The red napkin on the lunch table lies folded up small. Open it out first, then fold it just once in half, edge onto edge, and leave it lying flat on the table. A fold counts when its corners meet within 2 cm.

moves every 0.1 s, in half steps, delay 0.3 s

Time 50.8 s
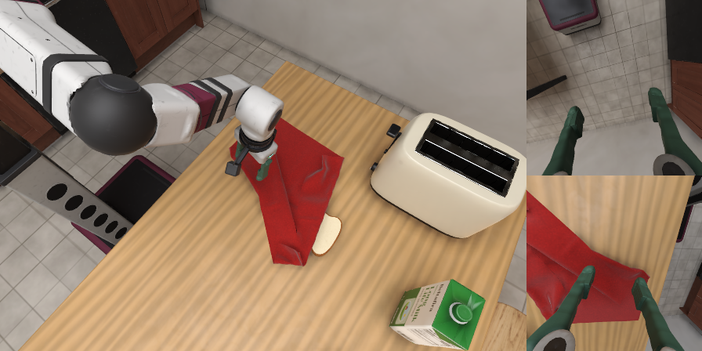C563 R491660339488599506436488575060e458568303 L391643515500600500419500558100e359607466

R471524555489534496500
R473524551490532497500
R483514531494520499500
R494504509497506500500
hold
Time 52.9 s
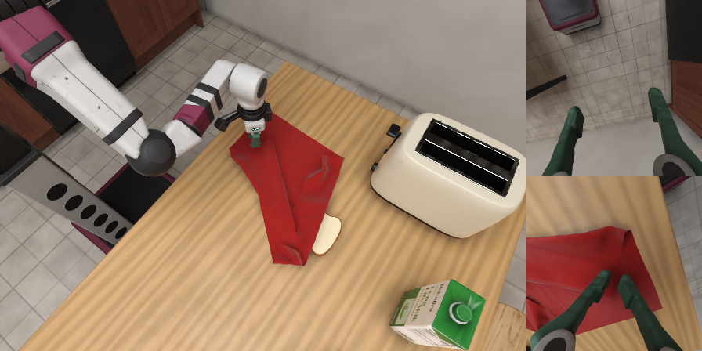C563 R493677366501600500481500598014e448620322 L391643515500600500419500558100e359607466

hold
hold
R500508500497500500500
R500518500
R500520500496500498500
R500518500494500499500
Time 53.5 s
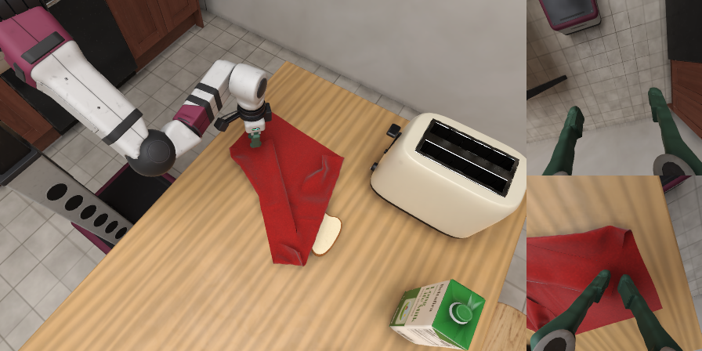C563 R493677366501600500481500598014e448620322 L391643515500600500419500558100e359607466

R498512501
hold
hold
hold
hold
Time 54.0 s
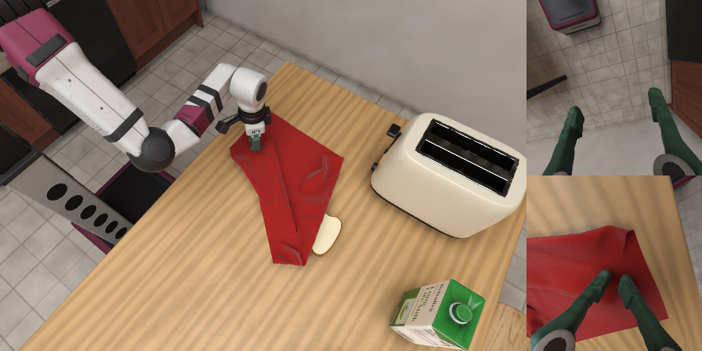C563 R493682366501600497481503598014e446624326 L391643515500600500419500558100e359607466

R500504500
R500508500
R500508500
R500508500
R500508500
R500500500
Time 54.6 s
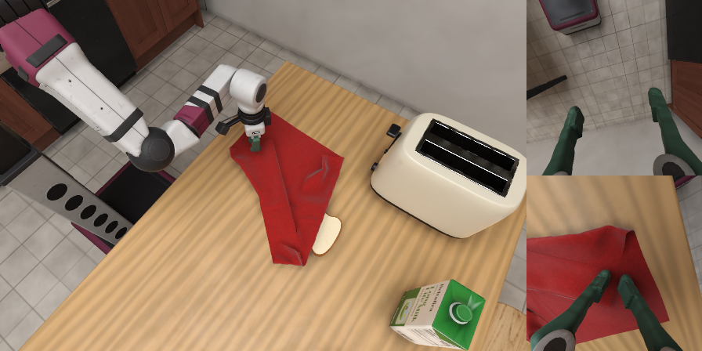C563 R493683366501600497481503598014e445625327 L391643515500600500419500558100e359607466

hold
hold
hold
hold
hold
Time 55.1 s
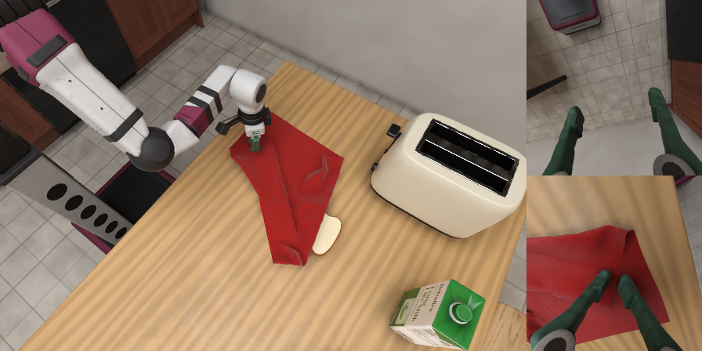C563 R493683366501600497481503598014e445625327 L391643515500600500419500558100e359607466

R499500498
R499502498500498500506
R499502496
R500500493500500500512
R501500492
R502500493500500500515
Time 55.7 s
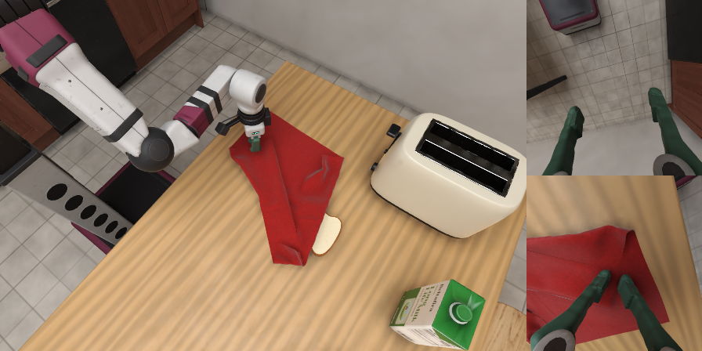C563 R493683366502600497480503598014e445625327 L391643515500600500419500558100e359607466

R501500494
R501502494500500500506
R502502493
R502502493500500500508
R502502493
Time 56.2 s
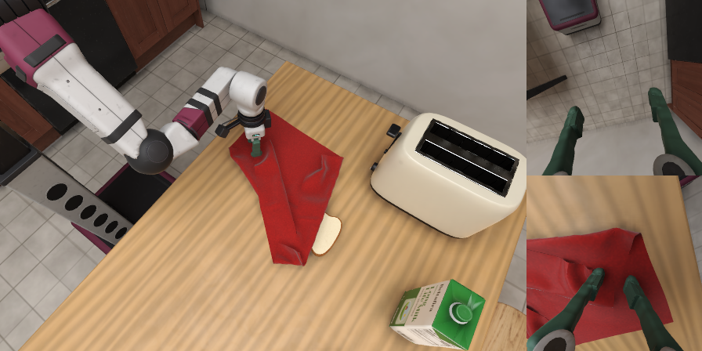C563 R493682364502600497480503598033e445624325 L391643515500600500419500558100e359607466

R501502494
hold
R500502497
hold
R500498497
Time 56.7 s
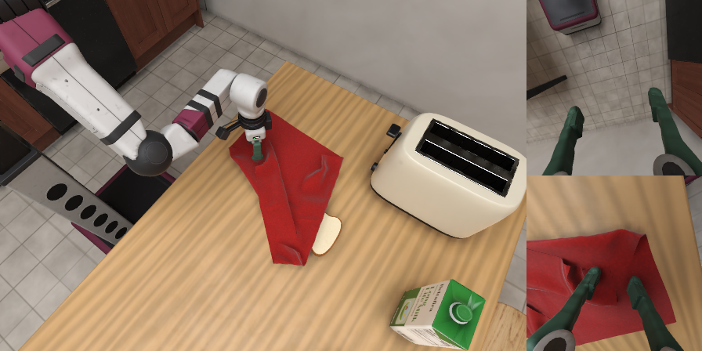C563 R493682362502600497480503598044e446623324 L391643515500600500419500558100e359607466

R499474498
R498454501
R500464500
hold
hold
hold
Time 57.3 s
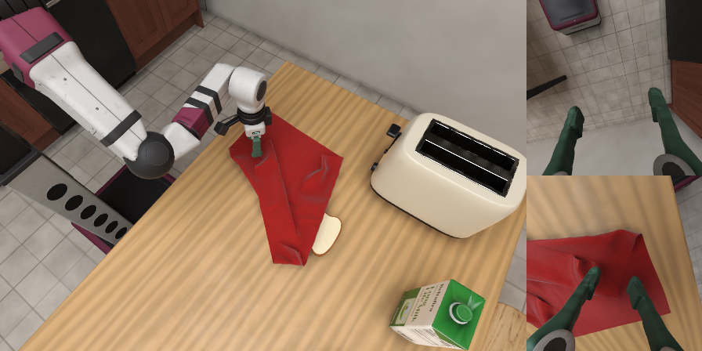C563 R493676362502600497480504598044e447619321 L391643515500600500419500558100e359606466

hold
R503504475503500500496
R508510451507500502500
R507518457
R505524474
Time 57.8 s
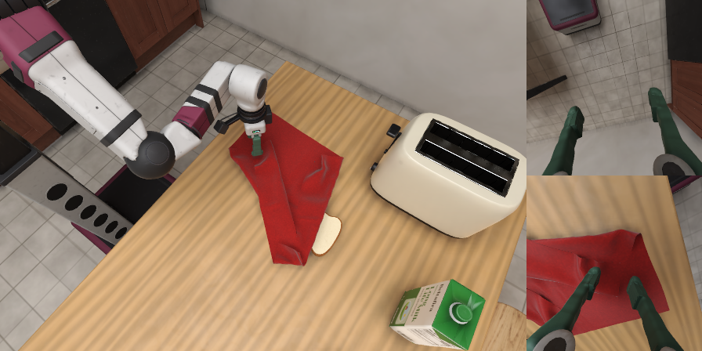C563 R493676362502600497480503598044e448618320 L391643515500600500419500558100e359606466

R502526489
R499522498
hold
R500502500
hold
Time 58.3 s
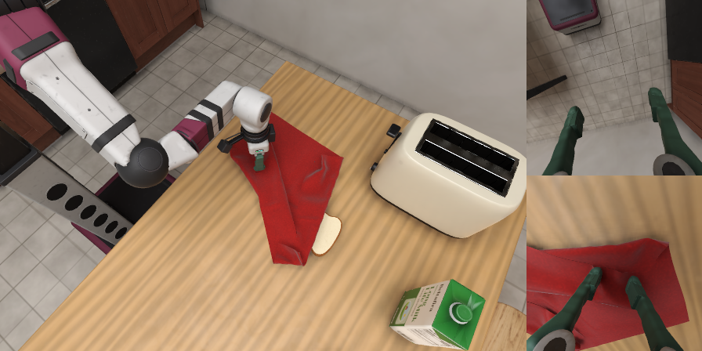C563 R495682353500600500480500598040e447615314 L392643515500600500419500558100e359606466

R500502500502500499490
R500500500502500499490
R500500500500500500490
hold
R500500500500500500490
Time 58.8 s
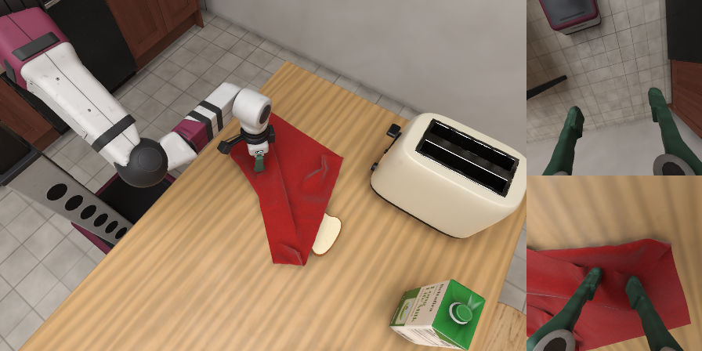C563 R495682353501600500480500598040e447616315 L391643515500600500419500558100e359607466

R500500500500500500490
R500500500500500500490
R498500501500500500490
R500500500500500500490
R499500498500500500492
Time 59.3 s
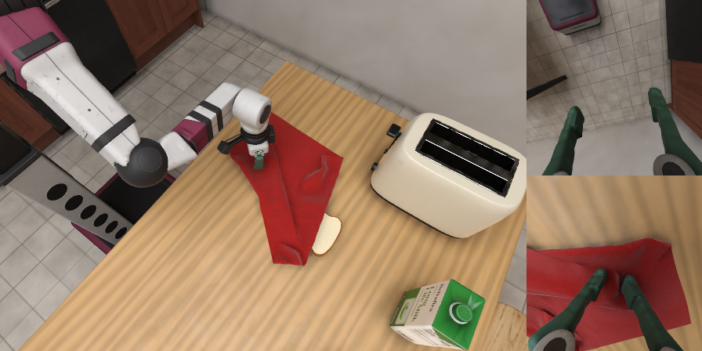C563 R495682353501600500480500598020e447616315 L391643515500600500419500558100e359607466

R500500500500500500494
hold
hold
hold
hold
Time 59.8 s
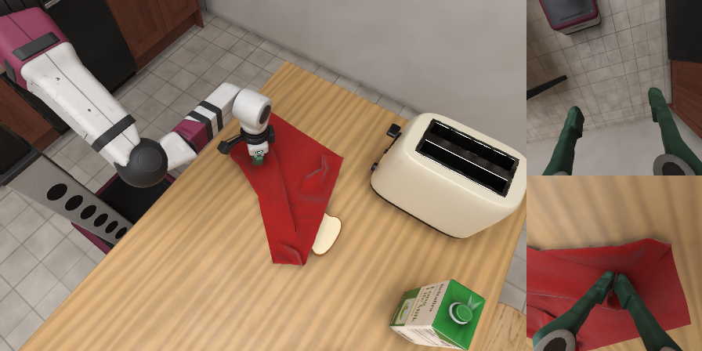C563 R495682353501600500480500598002e447616315 L391643515500600500419500558100e359607466

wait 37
R499480498
R495458496
R484444492
R474442489
R478462494
hold
R500500500
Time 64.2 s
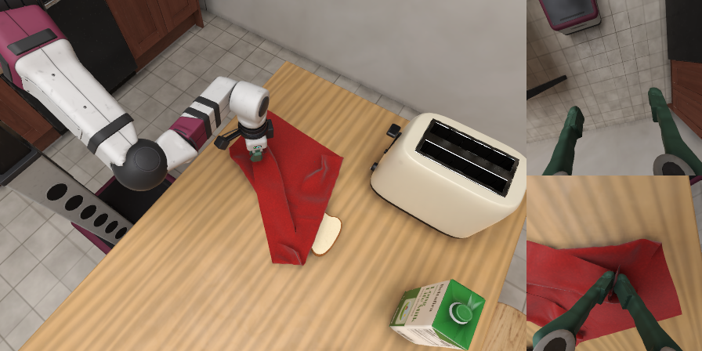C563 R493675353501600500480500598002e449608309 L391643515500600500419500558100e359606466

hold
hold
hold
hold
hold
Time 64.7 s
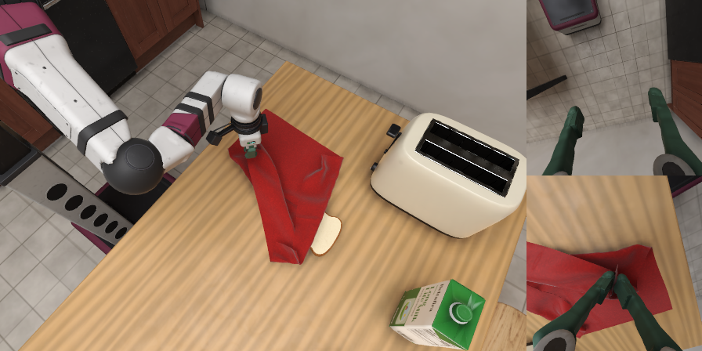C563 R491670352501600500480500598002e450602305 L392643515500600500419500558100e359607466

hold
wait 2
R473478485496490501500
R449460469490478503500
R435466461486472505500
R433480458489472508500
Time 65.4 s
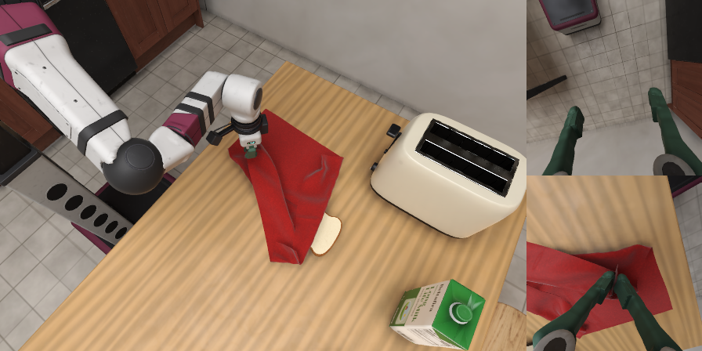C563 R491670352501600500480500598002e450602306 L391643515500600500419500558100e359607466

R433490455491470512500
R432498454494468515500
R434500450495468514500
R436502449495470514500
R438508449495472514500
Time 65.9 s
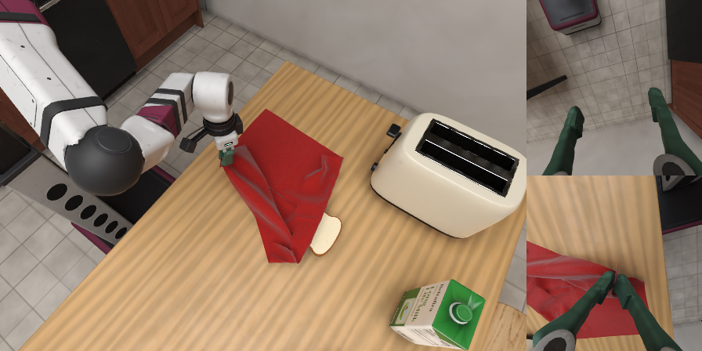C563 R474663341497599490456508590002e450581297 L391643515500600500419500558100e359606466

R445516451498474514500
R452526454498476514500
R460532458498478511500
R474536462501480504500
R489538466503482498500
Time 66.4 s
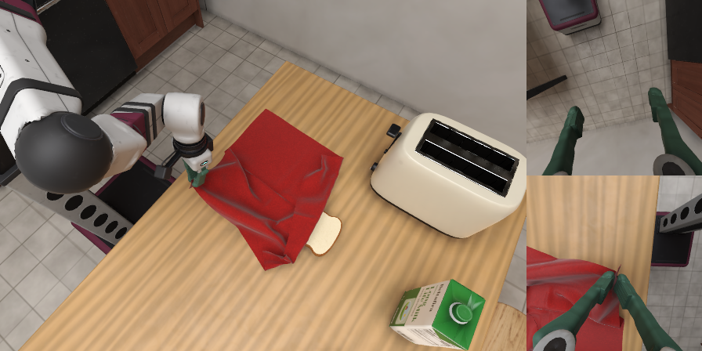C563 R457665328488598485432503573002e445571292 L391643515500600500419500558100e359606466

R498538474505488494500
R503538480507492492500
R506534485508494491500
R507530490508498491500
R506518495
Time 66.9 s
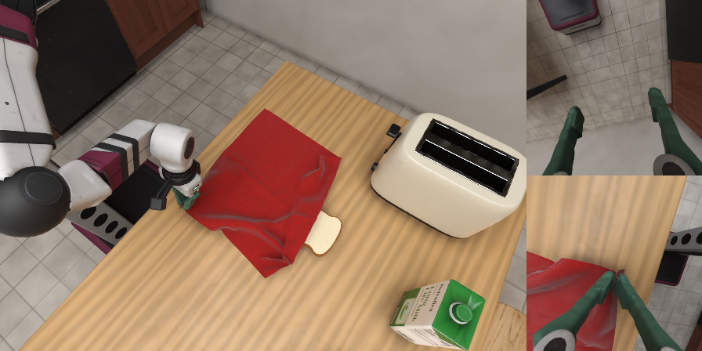C563 R451675318489598485420500560002e427586285 L391643515500600500419500558100e359606466

hold
hold
hold
hold
hold
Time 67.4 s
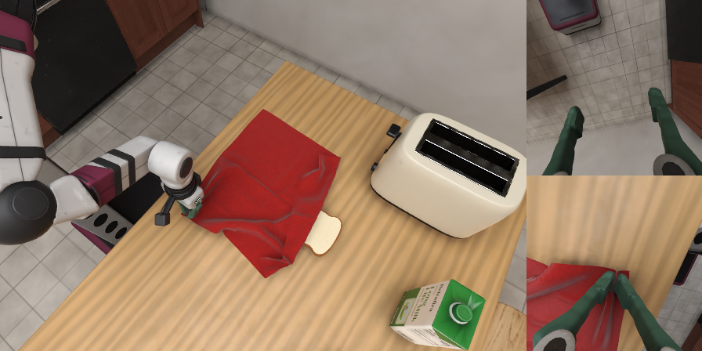C563 R453681315494599490419501559002e420592284 L391643515500600500419500558100e359607466

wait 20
R491492504498498501500
R483484508497498502500
R478488511
R478498514502500499500
R481508515504500499500
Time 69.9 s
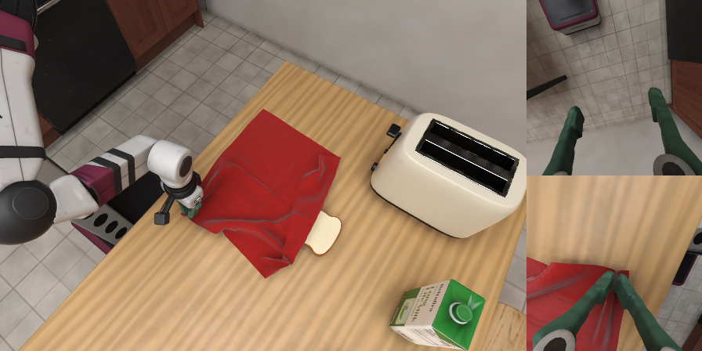C563 R452681316494599489419501558002e420591284 L391643515500600500419500558100e359607466

R485516514506500498533
R492512509
R497504502502502499500
hold
hold
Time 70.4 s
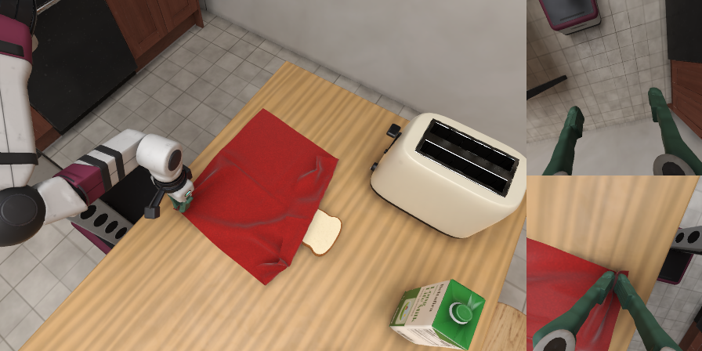C563 R447681319494599491418501558002e413596285 L391643515500600500419500558100e359607466

hold
hold
hold
hold
hold
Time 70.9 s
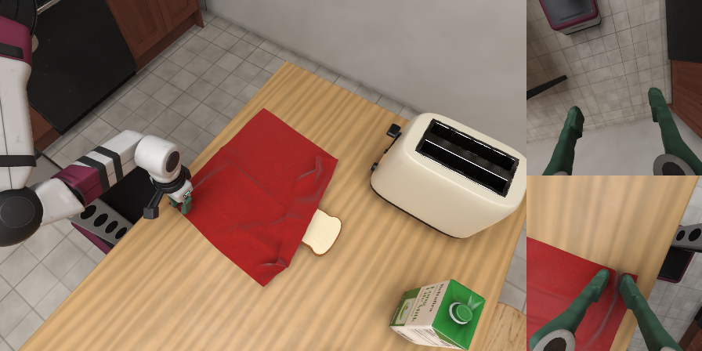C563 R446681320495600492419501559023e412597285 L391643515500600500419500558100e359607466

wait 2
R511464512497498510515
R523430523492496519500
R536436543495492514500
R551458567507490500500
R561474579516490491500
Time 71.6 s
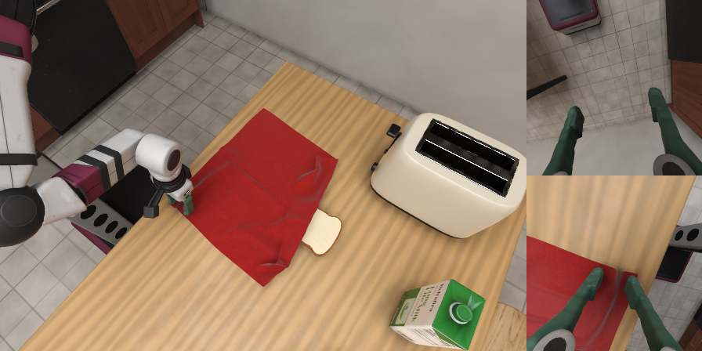C563 R447678320492599491419499558035e418593284 L391643515500600500419500558100e359607466

R563482583517490489500
R564488584517492489500
R564492584517492487500
R567496585516490488500
R566498583514490489500
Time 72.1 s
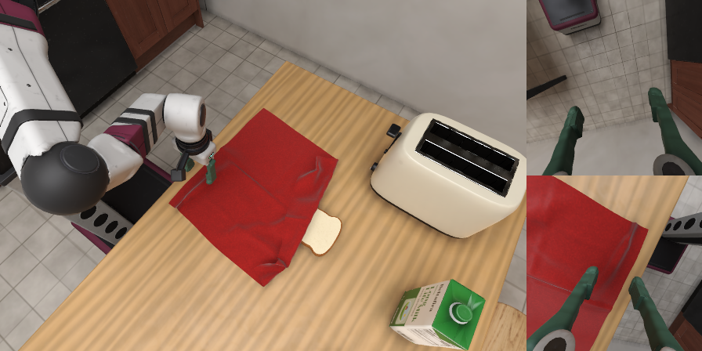C563 R461667338493600496414496550050e442582291 L391643515500600500419500558100e359607466

R566504583511488492500
R566510580507488492500
R565516581507488492500
R564524580506486495500
R564530577506486495500
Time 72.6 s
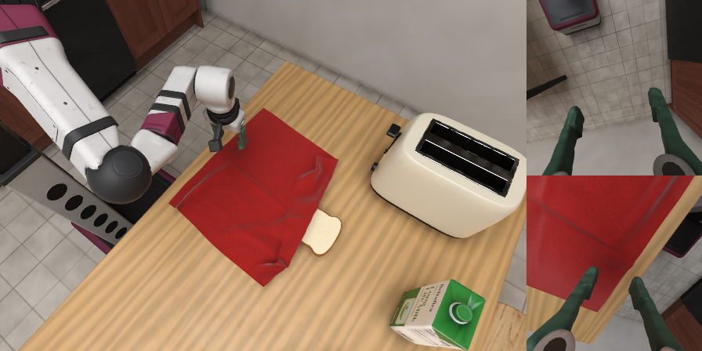C563 R480666361502600510409498542050e447603303 L391643515500600500419500558100e359607466

R563532575505488494500
R543524553504492495500
R516510521
hold
hold
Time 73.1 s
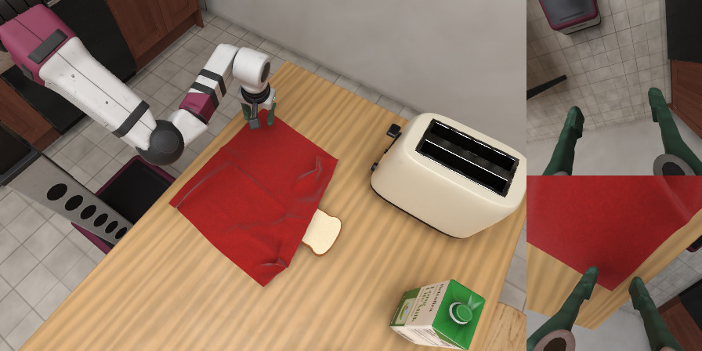C563 R498673384504599516404499530050e451622331 L391643515500600500419500558100e359607466

hold
hold
R513506490496512501540
R525512481491524504540
R531514479491528504540
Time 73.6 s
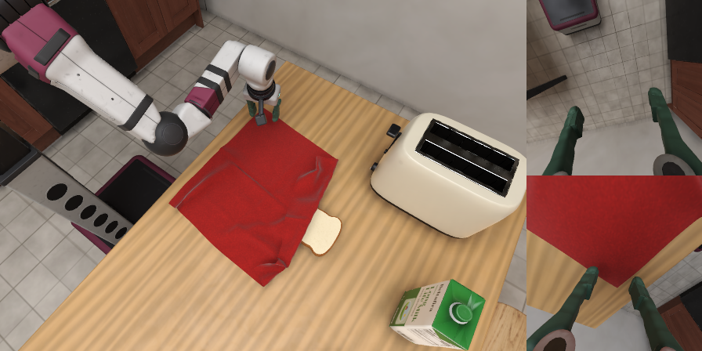C563 R500674386505598517404500528050e451623335 L391643515500600500419500558100e359607466

R531514479491528504540
R530514477491528504540
R527512479490526503540
R516508488493516500533
R505502496
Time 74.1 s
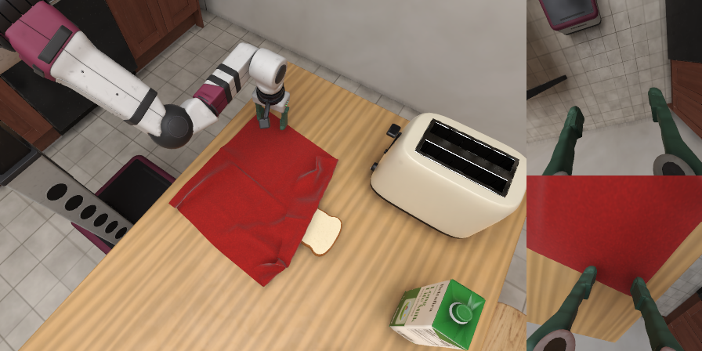C563 R507678381504600508413499549063e455621341 L391643515500600500419500558100e359607466

hold
hold
hold
hold
R500512500
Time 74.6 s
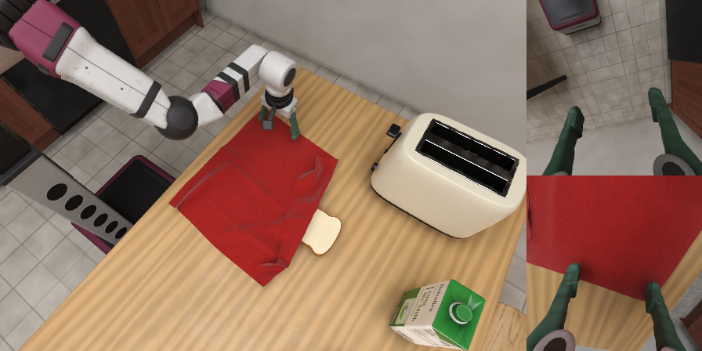C563 R510679379503600504418500557100e456621343 L391643515500600500419500558100e359607466

R500522500
R500514500
hold
hold
R500500500
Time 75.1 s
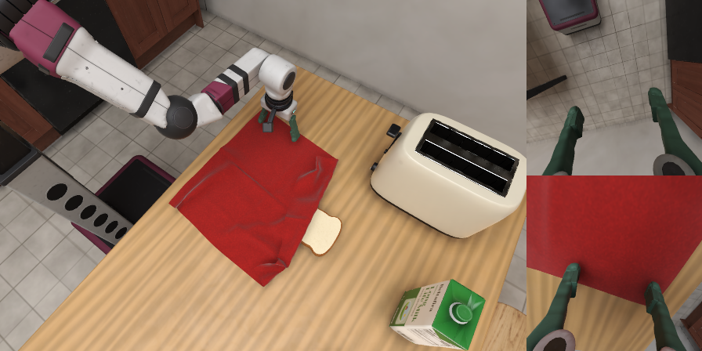C563 R510682379503600504418500557100e456622344 L391643515500600500419500558100e359607466

R500504500
R501506502
R501508502
R498508501
R497508500
R500500500
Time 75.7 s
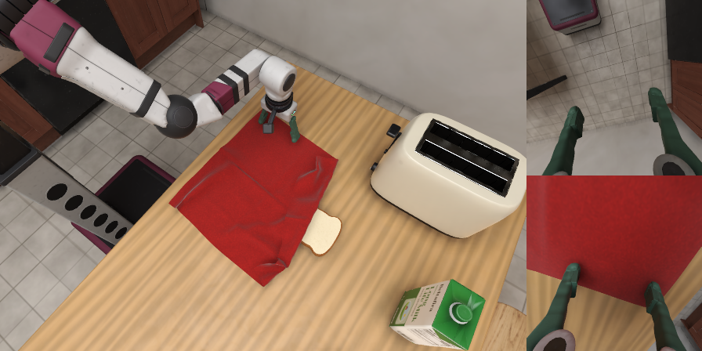C563 R510683379503600504418501557100e455622345 L391643515500600500419500558100e359607466

hold
hold
hold
hold
hold
